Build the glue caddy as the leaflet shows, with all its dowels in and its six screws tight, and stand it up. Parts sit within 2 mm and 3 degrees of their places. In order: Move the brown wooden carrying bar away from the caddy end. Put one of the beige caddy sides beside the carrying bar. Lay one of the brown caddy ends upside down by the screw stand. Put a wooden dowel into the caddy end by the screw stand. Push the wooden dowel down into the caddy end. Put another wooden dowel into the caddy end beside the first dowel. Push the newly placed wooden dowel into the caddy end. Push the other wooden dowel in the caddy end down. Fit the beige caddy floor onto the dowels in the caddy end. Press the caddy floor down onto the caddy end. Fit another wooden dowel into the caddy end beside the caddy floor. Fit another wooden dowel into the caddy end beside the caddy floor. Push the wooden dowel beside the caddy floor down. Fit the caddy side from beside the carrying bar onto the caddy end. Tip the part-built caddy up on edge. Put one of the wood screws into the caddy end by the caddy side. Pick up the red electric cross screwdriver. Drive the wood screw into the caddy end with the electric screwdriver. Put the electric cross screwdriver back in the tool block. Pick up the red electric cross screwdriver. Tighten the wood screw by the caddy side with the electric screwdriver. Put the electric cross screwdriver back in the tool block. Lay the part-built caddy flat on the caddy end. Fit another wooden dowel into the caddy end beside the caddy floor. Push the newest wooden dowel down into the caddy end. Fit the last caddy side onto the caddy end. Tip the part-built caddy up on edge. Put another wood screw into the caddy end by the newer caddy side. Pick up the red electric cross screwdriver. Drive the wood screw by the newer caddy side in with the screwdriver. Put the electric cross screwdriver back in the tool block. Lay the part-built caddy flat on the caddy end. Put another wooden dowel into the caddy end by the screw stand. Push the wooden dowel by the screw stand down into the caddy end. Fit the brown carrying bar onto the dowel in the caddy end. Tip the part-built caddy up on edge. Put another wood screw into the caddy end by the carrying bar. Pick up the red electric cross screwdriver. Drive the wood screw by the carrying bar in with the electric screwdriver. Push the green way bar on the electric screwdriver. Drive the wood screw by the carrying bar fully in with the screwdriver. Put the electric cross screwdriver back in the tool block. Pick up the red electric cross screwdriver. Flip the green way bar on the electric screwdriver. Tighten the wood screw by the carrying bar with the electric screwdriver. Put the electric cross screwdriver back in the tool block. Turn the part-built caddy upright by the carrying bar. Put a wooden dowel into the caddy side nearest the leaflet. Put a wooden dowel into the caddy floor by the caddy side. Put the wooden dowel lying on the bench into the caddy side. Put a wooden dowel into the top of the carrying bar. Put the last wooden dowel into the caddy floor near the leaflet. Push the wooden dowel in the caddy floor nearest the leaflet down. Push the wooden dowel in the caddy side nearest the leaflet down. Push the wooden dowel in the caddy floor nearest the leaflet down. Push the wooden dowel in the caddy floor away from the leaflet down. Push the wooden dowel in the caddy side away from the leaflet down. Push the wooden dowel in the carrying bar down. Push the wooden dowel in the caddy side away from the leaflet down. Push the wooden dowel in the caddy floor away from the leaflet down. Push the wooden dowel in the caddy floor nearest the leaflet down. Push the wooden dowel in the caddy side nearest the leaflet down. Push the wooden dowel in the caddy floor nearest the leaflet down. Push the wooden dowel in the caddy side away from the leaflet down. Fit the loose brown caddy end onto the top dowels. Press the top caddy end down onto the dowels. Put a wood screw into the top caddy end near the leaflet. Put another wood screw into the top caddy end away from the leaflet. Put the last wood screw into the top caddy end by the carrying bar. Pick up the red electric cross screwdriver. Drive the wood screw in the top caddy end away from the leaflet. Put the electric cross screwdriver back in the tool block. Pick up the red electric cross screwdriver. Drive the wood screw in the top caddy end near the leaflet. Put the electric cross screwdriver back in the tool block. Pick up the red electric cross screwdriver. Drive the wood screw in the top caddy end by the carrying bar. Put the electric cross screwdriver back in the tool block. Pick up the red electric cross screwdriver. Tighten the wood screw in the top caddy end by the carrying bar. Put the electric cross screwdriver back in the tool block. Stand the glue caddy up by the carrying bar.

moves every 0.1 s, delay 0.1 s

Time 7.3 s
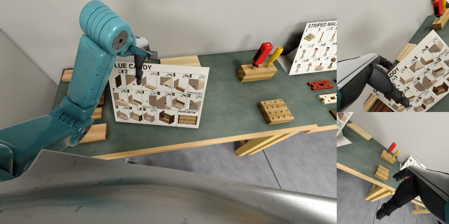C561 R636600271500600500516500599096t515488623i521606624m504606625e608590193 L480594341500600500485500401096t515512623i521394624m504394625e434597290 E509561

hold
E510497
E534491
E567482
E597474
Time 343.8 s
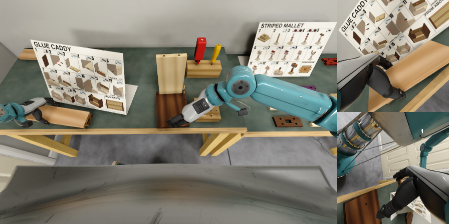C563 R513620307477591535417500444096t515488623i521606624m504606625e606574274 L362651326500600500490500401073t514497625i522409626m505408625e377582237 E500562

L500488498
L500490498
L500492499
L500495499
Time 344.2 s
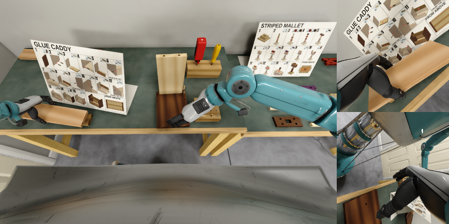C563 R513620307477591535417500444096t515488623i521606624m504606625e606574274 L362647326500600500490500401073t514497625i522409626m505408625e375579235 E500562

L500496499t506449488
hold
hold
hold
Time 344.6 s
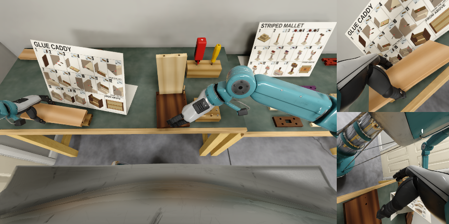C563 R513620307477591535417500444096t515488623i521606624m504606625e606574274 L362646325500600500490500401073t515497625i522409626m505408625e375579235 E500562

hold
hold
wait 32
Lt506449488m499519498
hold
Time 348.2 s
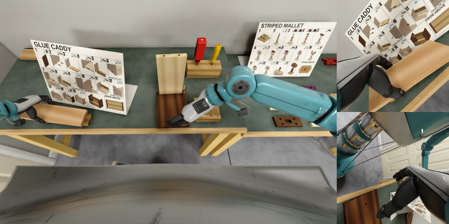C563 R513620307477591535417500444096t515488623i521606624m504606625e606574274 L362646325500600500490500401073t516497625i521409626m505408625e375579235 E500562

hold
hold
hold
Lt502449488i499534496
hold
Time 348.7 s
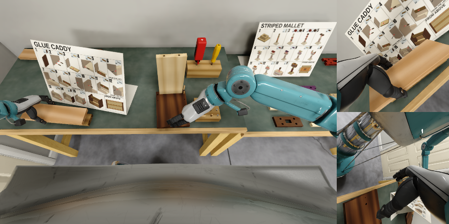C563 R513620307477591535417500444096t515488623i521606624m504606625e606574274 L362646325500600500490500401073t519497625i521409626m504409625e375579235 E500562

hold
Lt501449488m501518498
hold
hold
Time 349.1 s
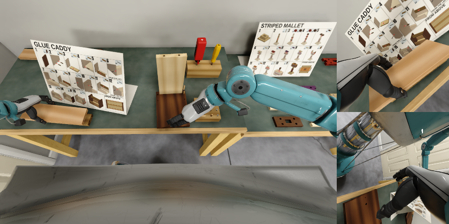C563 R513620307477591535417500444096t515488623i521606624m504606625e606574274 L362646325500600500490500401073t518497625i520409626m504409625e375579235 E500562

Lt500449488
hold
L503498500
L511497498
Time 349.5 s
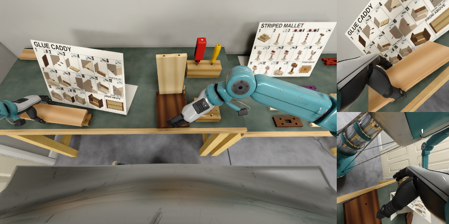C563 R513620307477591535417500444096t515488623i521606624m504606625e606574274 L363646325500600500490500401073t515497625i521409626m504408625e375579235 E500562

L520496497499501499500
L530495497499502498500
L537495497500503498500
L539494498500503499500
